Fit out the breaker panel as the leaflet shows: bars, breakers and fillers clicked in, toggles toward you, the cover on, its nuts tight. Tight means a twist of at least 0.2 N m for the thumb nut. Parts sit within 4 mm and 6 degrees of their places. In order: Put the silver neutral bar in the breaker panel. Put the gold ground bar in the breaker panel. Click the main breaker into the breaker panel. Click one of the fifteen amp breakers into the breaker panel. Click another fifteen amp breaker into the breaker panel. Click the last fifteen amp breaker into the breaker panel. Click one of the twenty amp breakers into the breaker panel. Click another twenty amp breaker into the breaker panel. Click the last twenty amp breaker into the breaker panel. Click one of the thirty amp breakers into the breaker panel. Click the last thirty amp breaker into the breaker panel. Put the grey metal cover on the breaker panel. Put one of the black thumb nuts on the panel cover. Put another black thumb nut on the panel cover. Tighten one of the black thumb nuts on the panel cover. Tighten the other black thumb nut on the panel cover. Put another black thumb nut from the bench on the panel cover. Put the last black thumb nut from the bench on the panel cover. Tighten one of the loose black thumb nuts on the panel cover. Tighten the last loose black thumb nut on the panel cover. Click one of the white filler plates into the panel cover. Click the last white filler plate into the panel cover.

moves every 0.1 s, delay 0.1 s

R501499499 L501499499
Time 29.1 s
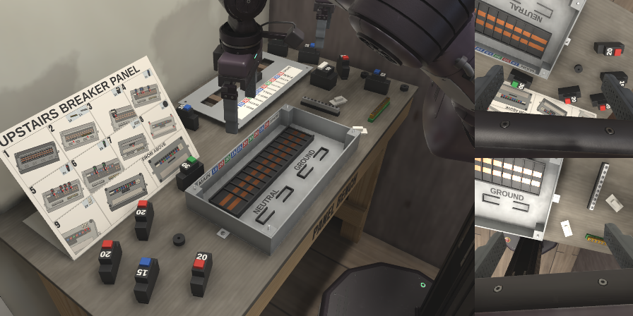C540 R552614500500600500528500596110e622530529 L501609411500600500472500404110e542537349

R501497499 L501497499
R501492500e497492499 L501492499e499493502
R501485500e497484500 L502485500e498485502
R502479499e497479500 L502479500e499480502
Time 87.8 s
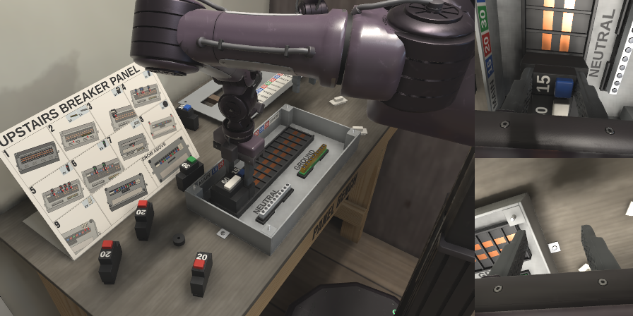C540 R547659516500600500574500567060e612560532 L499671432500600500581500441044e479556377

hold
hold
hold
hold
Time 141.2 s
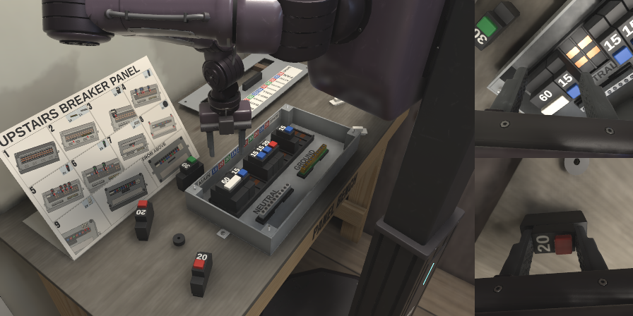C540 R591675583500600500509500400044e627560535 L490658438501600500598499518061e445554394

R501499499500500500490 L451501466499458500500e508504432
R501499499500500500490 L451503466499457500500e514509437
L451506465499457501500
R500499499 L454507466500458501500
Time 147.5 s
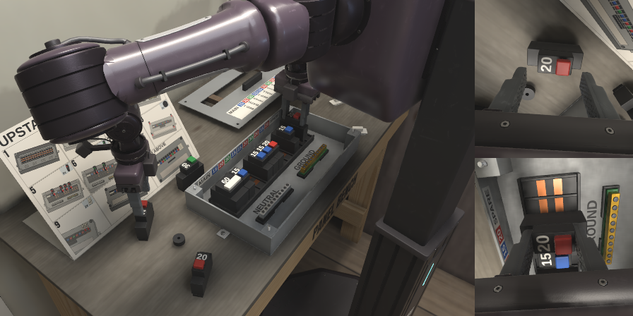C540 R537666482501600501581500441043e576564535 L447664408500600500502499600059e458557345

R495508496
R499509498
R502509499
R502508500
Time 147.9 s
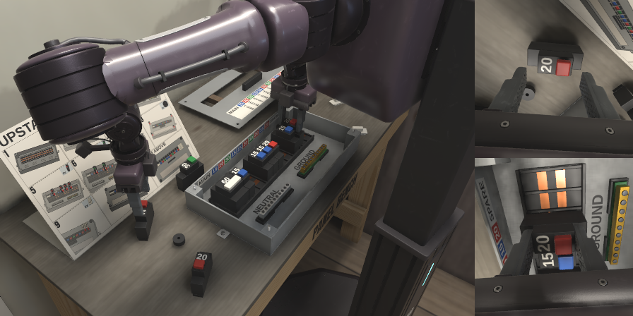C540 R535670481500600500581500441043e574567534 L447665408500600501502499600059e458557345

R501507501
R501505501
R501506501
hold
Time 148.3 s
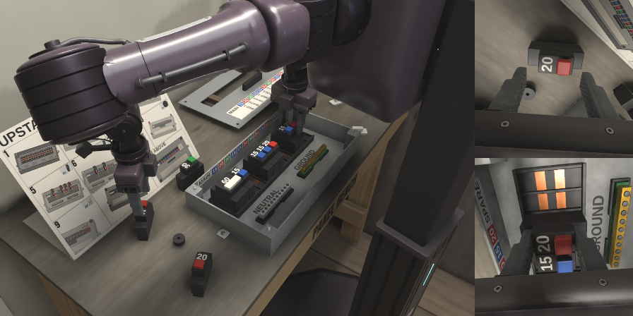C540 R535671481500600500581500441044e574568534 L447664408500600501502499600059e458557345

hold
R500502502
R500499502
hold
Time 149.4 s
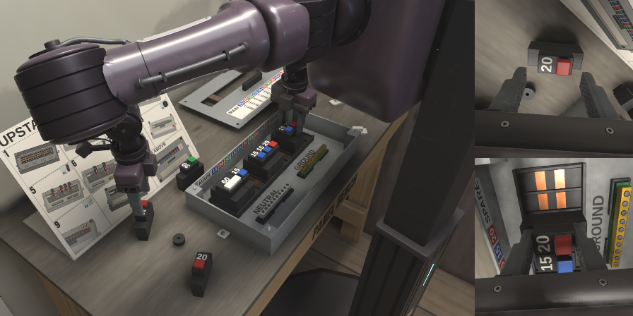C540 R535671481500600500581500441043e574568534 L447664408500600501502499600059e458557345

hold
hold
hold
hold
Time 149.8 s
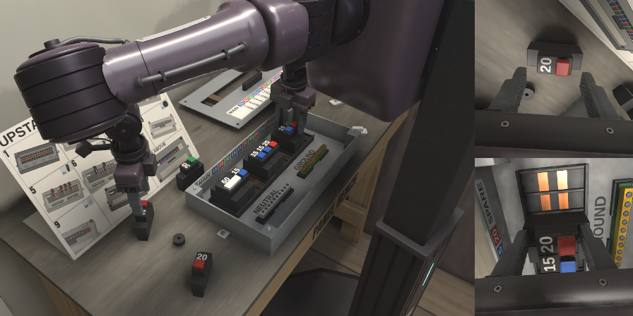C540 R534671481500600500581500441056e574568534 L447665408500600500502500600059e458557345

hold
R502497500 L500502500
R501494500 L499506501499500501500
R501490500 L499511500
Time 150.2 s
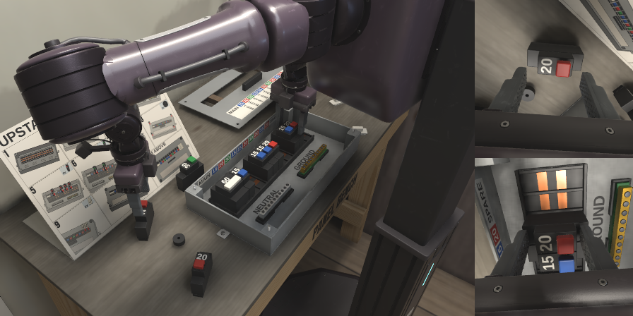C540 R534670481500600500581500441056e574567534 L446666408500600500502500600059e457558346

R502486500500501500500 L500516500
R503482502500503500500 L501516499
R503481505500508500500 L501514499
R504482511500521500500 L501509499
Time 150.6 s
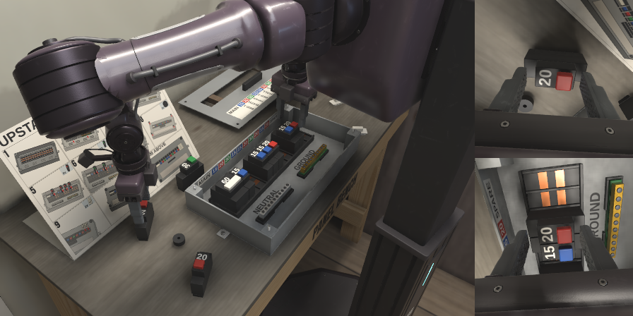C540 R535663482500600500577500436056e576563535 L446673408500600499502501600059e455559349

R507484516500534500503 L502504500500500501460
R510487522500544500500 L502501501500500500460
R512490525500550500500 L502501501500500500460
R512494528500552500500e530497505 L501500500
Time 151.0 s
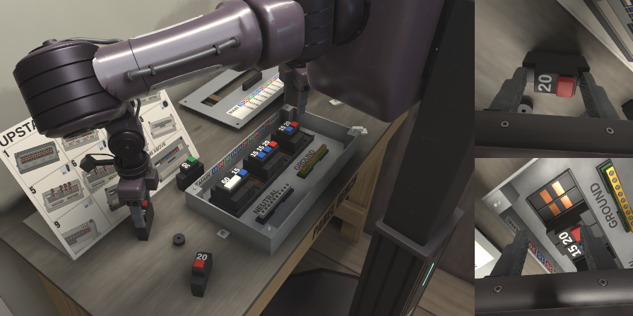C540 R538657491500600500525500403059e588562539 L446675408500600499502501600059e455559350

R511497529500552500500e529496504
R511499527500553500500 L501499499500500500460
R511500524500553500500 L501499499500500500490
R510502520500552500500 L501499500501500500490
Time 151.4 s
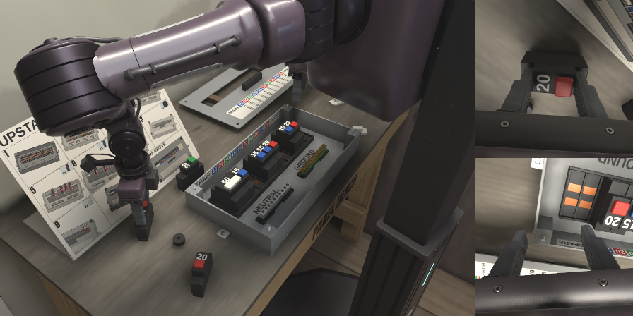C540 R542656503500600500447500415059e601562540 L446675408500600499502501600043e455559350

R509503517500549499500 L501499500501500500490
R507503513500539500500
R505504510501527500500
R503504506501515500500
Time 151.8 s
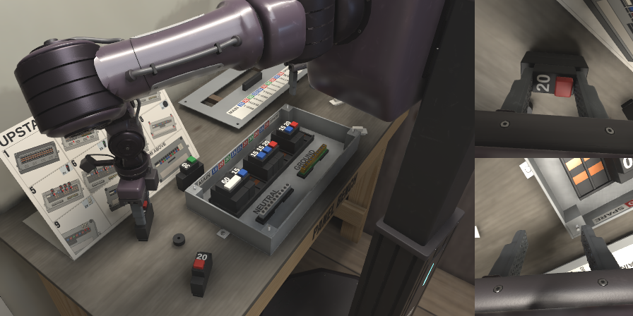C540 R545658508500600500410500456059e606563540 L446675408500600500502500600043e455559349

R502503502500505500500
R501501501
hold
hold
hold
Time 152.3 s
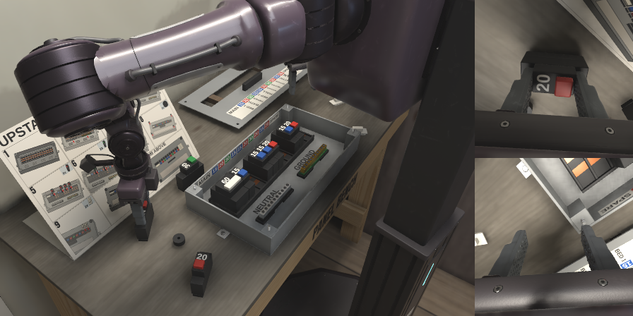C540 R545659510500600500407500464059e608564539 L446675408500600500502500600043e455559350

hold
L501497500
L500495500
L501490500
L502486501
L504482502499504500500
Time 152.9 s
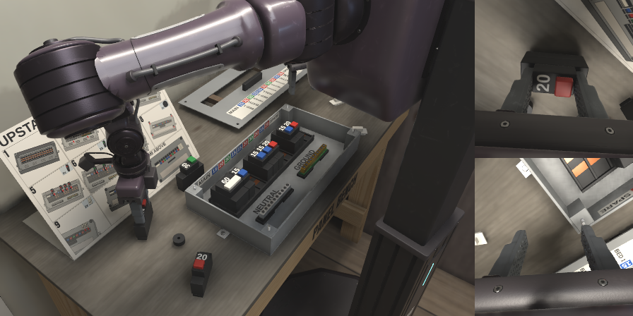C540 R545659510500600500407500464059e607564539 L446673408500600500502500600043e456559348

L507480503499510500500
L512478508500524500500
L517477511500537500500
L519477513500546500500
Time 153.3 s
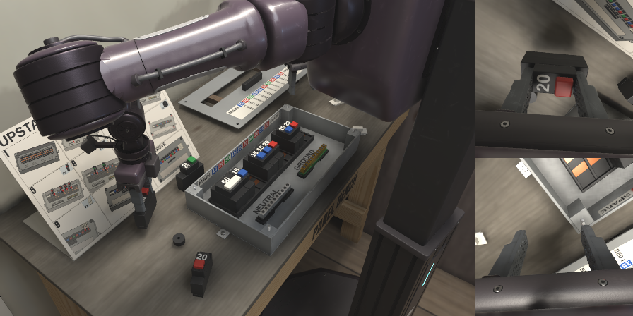C540 R545659510500600500407500464059e607564539 L449664410500600500521500598043e457557346

L519478515500551500500
L520479515500553500500
L520481514500554500500
L518484512499553500500e491495514
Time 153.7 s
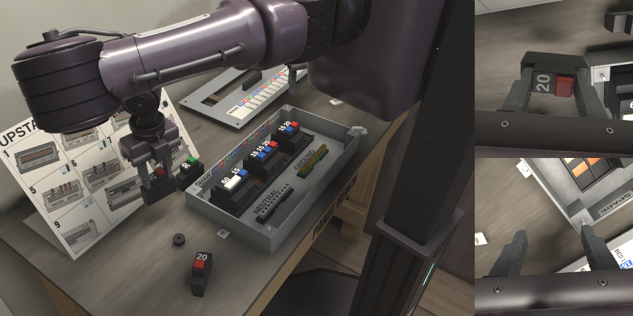C540 R545659510500600500407500464059e607564539 L458654417499600500588500548043e455556349

L516486511499552500500e491494515
L515488510500552499500e493495513
L514490508500549499500e495495511
L511492506500539500500
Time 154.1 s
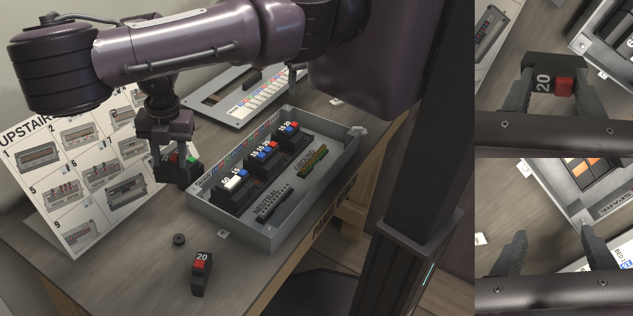C540 R545659510500600500407500464059e607564539 L463649421500600500598500480043e453554354

L508494505500527500500
L506495504500514500500
L504496502
hold
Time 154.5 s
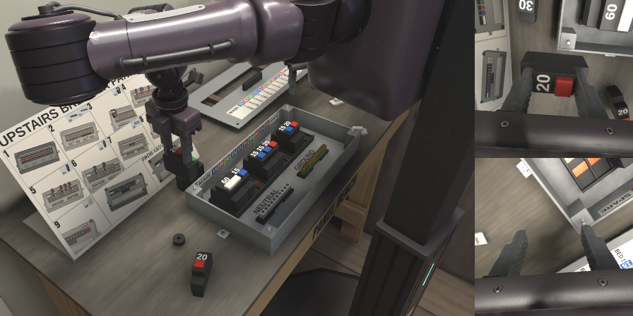C540 R545659510500600500407500464059e607564539 L467646423500600500581500441043e451553357

hold
hold
B500497504
B500488516
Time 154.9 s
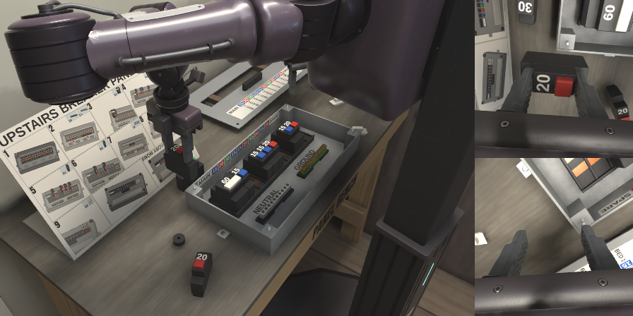C540 R545659510500600500407500463059e607564539 L467646424500600500581500441043e451553357

B501475533
L504498502 B502463549
B503455559
B503450565
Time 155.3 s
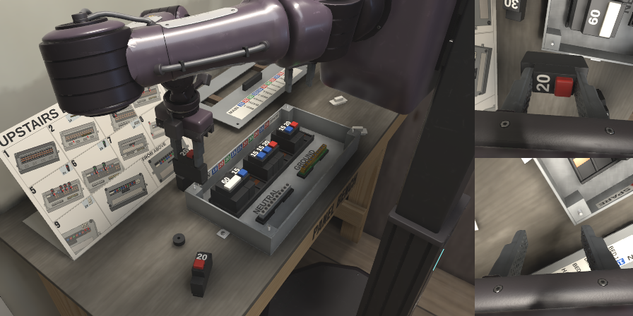C540 R542659516500600500413500451059e600564554 L477646420500600500588500453043e470553353

B503451564
B503456559
B502464549
B501475534
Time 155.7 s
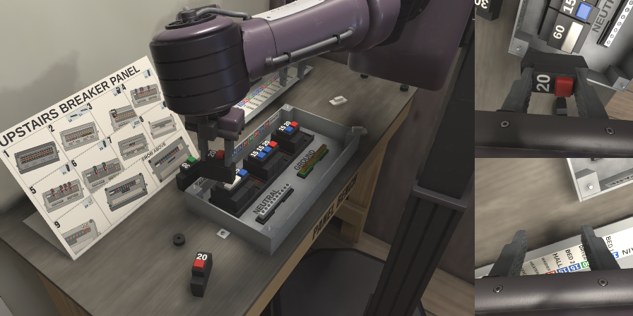C540 R537659525500600500423500436059e587564572 L490646419500600499595500469043e495553350

B500488517
hold
hold
hold
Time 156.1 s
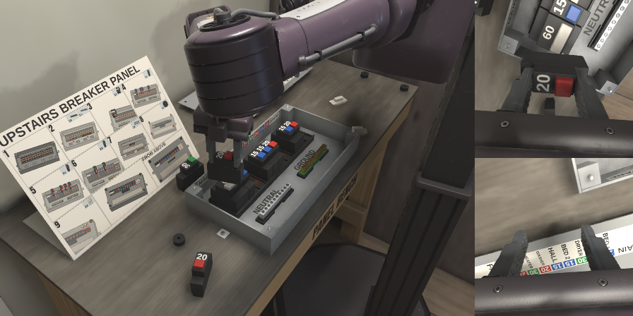C540 R535659525500600500425500434059e584564574 L492646417500600500596500472043e500553349

hold
hold
L503492503500502500500
L505486504500505500500
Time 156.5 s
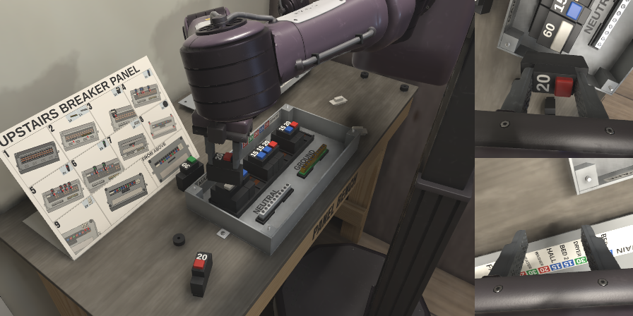C540 R536659525500600500425500434059e584564574 L492645418500600500596500471043e500553349

L511483513500509500500
L518484525500512500500
L524490536500515500500e471485540
L526500541500515500500e468484552
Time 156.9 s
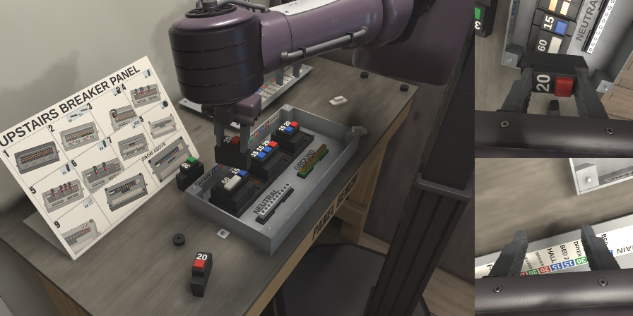C540 R536659525500600500425500434059e584564574 L499639428500600500589500455043e492549359

L521512536500513500500
L516522527500510500500
L509534515501506500500
L504542506
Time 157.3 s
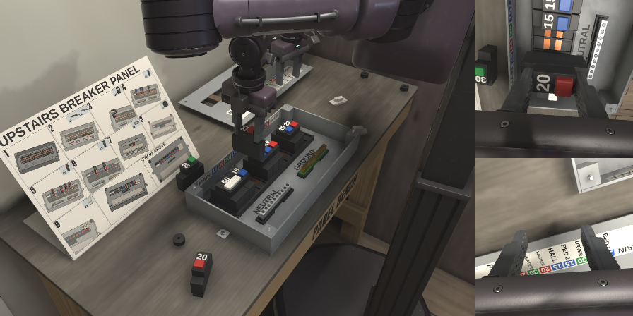C540 R536659525500600500425500434059e584564574 L505646440500600499581500442043e484549375

L501541500
L501534498500500500500
L501523499
L501513500
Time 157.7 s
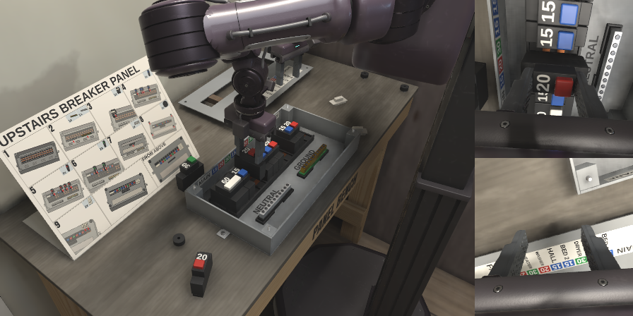C540 R536659525500600500425500434059e584564574 L506663440500600499581499441043e482558380

L501506499
hold
L501499499
hold
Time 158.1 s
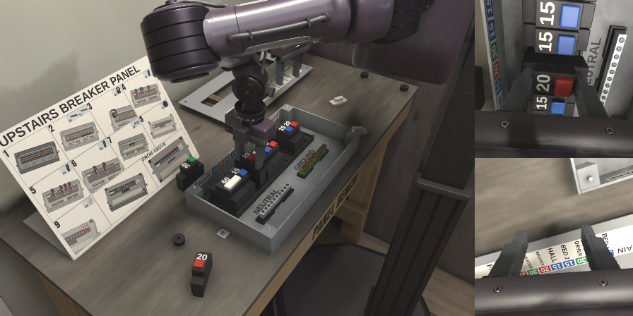C540 R536659525500600500425500434059e584564574 L506666441500600500581500441043e482561381

L500499499
L498500496
L496502493
L496504493
L497506493
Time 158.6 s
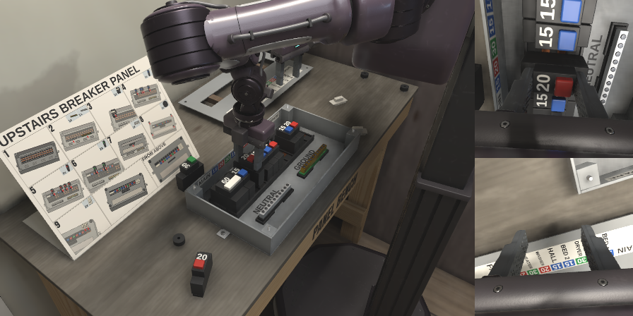C540 R536659525500600500425500434059e584564574 L504667439500600500581500441043e483561378

L498507496
L500507499
L501507500
L501507499
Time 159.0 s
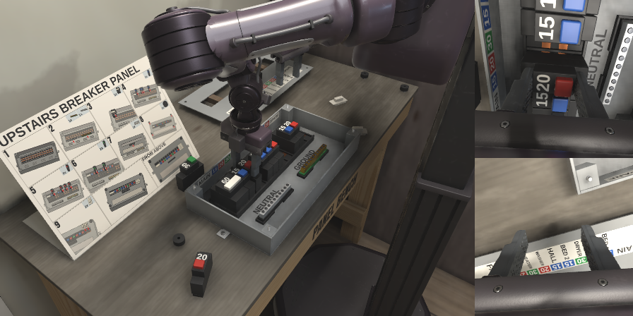C540 R536659525500600500425500434059e584564574 L503670438500600500581500441043e483562378

L501505499
L501505499
L502505500500500500500
hold
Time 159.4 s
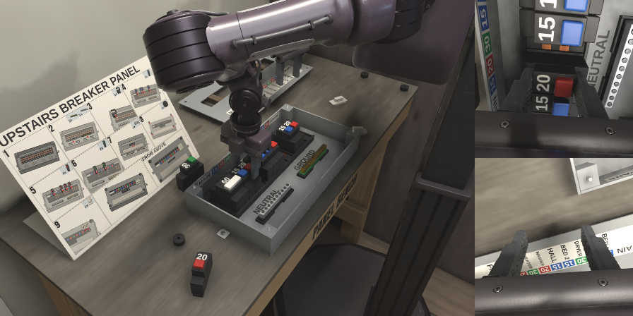C540 R536659525500600500425500434059e584564574 L503671438500600500581500441043e483563378

hold
L502501500
L503498500
L503497500
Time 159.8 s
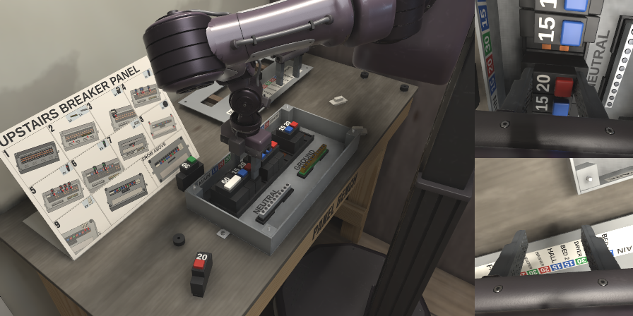C540 R536659525500600500425500434059e584564574 L503671438500600500581500441043e483563378

hold
hold
L503497500500500500514
hold
L502498500
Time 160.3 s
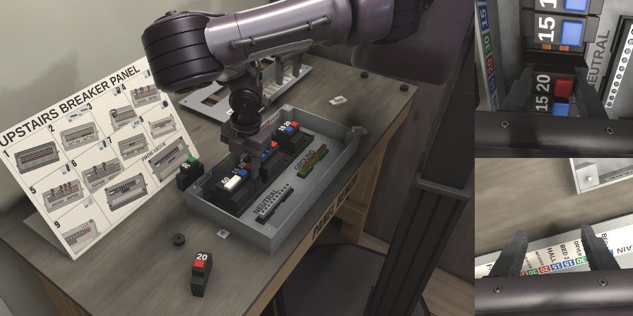C540 R535659525500600500425500434059e584564574 L503671438500600500581500441043e483563378

hold
hold
hold
hold
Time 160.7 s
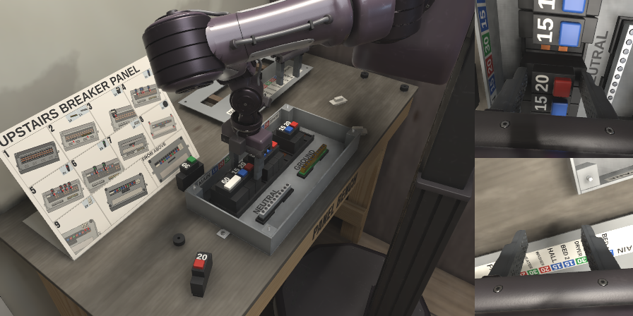C540 R536659525500600500425500434059e584564574 L504671438500600500581500441057e483563378

hold
L501499499
hold
hold
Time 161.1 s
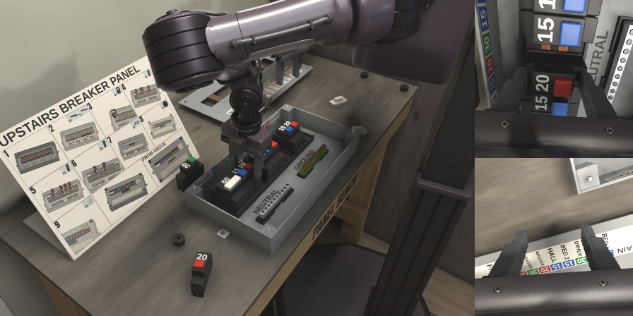C540 R536659525500600500425500434059e584564574 L504671438500600500581500441057e483563378

hold
hold
L500500499
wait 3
R500499506501505501500 L501493499
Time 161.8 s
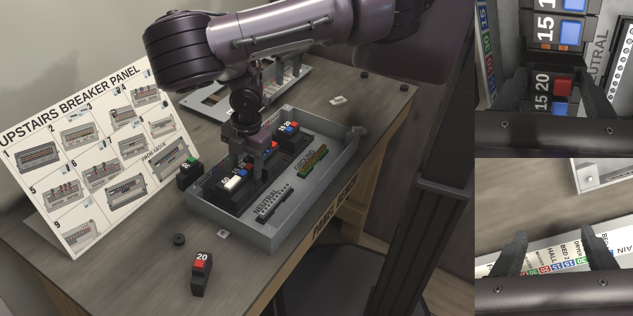C540 R536659525500600500425500434059e584564574 L503671437500600500581500441057e483563378

R498500515502512501500 L500486498
R495500529503522502500 L498479494500498500500
R493501542505530503500 L497475488500494500500
R493501551506535503500 L492475476500483500500
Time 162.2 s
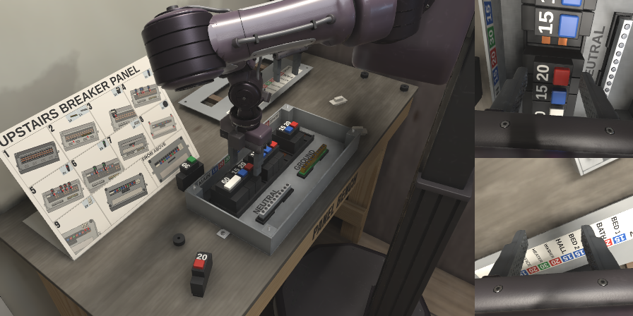C540 R534659532499600503414500449059e588563575 L503665436500600500582500442057e484560375

R495501555506537502500 L487479463500471500505
R496500556506537500500 L483487454500462500500
R496499555507535499500 L482495449500456500500
R496499554506529500500e496496500 L481501447500453500500
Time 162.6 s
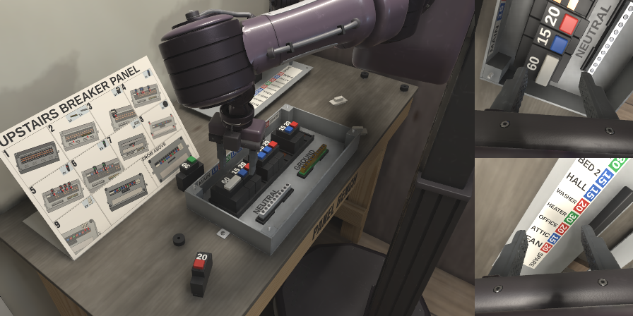C540 R531660556500599512400500502059e593563576 L498656422500600500598500479057e495556355

R499499555504521500500 L481503446500452500505
R502498556502511500500 L482503446499453500500
R505498555501504500500 L484503446499453500497
R506499554 L485505447500453500500
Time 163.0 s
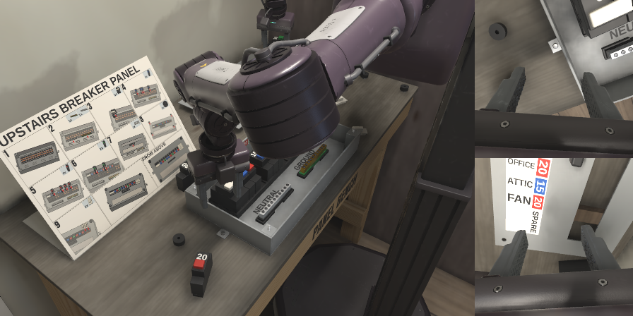C540 R530660580506598517406500534059e593562576 L489657399500600500587500549063e515556337

R507501554 L485508449500454500500e530503487
R509501554 L487509459500460500500
R509501553 L490508471500468500500
R508504546 L494507482499480500500
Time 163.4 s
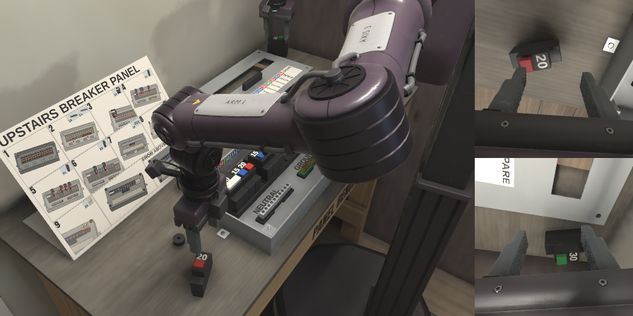C540 R533660607506598517406500535059e594562576 L482661376500600501532499595060e529557330

R507507536e484502498 L496505491499491501500
R505508523 L499502496
R503506512
R503504503 L501500499500500500500
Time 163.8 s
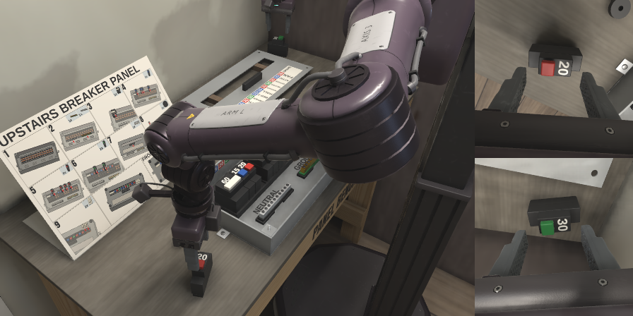C540 R535663621506598517406500535059e590563575 L480663373500600500518500598060e529557330

R502500500
R501499499
hold
hold
hold
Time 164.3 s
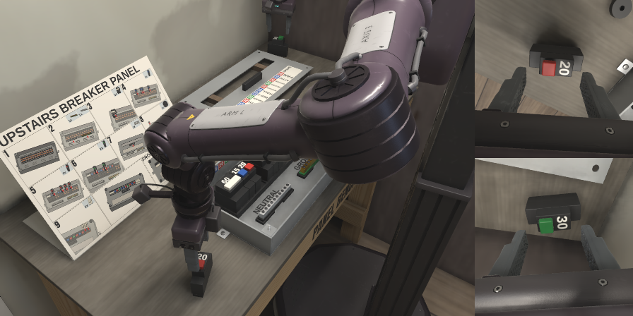C540 R536664622506598517406500535059e589563575 L480663372500600500518500598060e529557330

R501499498
R500499497
hold
hold
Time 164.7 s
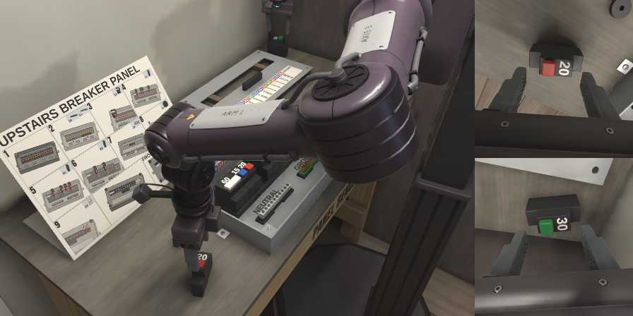C540 R535664621506598517406500535059e589563575 L481663372500600500518500598060e529557330

hold
L502503501
L503508502500501500500
L502515501
L501520501
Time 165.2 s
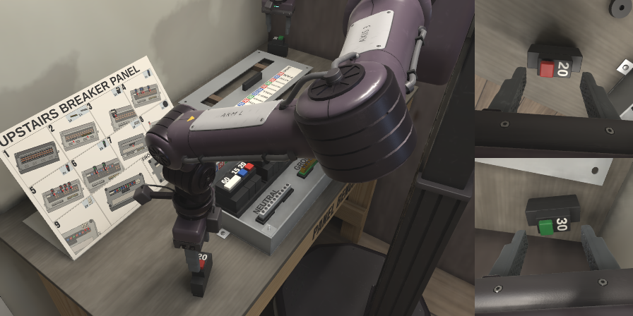C540 R535664621506598517406500535059e589563575 L481666373500600500519500598060e527557331

L501519502
L502516502
L502510500
L501506498500500500460
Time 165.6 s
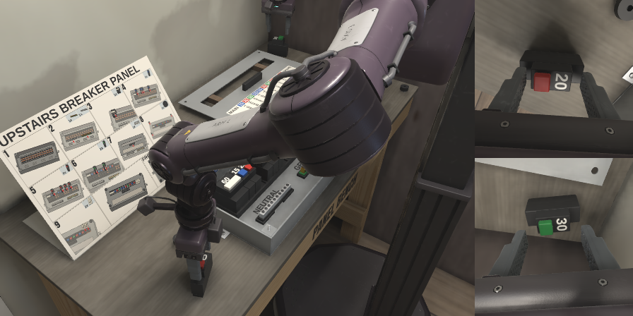C540 R535664621506598517406500535059e589563575 L481674374500600500519500598060e522557333

L501503499501500500460
L501501500501500501460
L501500499
hold
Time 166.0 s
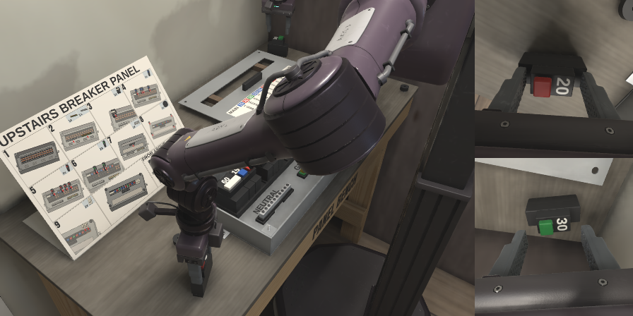C540 R535664621506598517406500535059e589563575 L481675374500600501519499598059e522557333

L501499500500500500460
L501499500500500500490
L500499500500500500490
L500499499500500500490
hold
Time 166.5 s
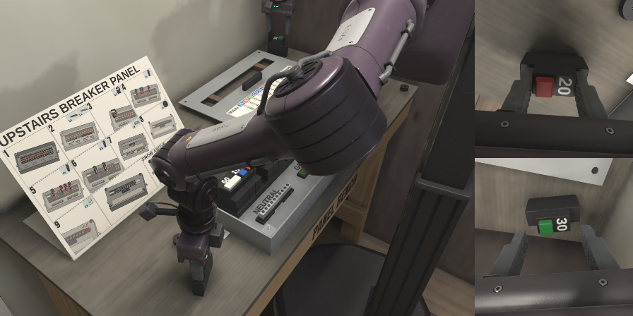C540 R535664621506598517406500535059e589563575 L481675373500600501519500598043e522557333

hold
hold
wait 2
L501493500
L501484500
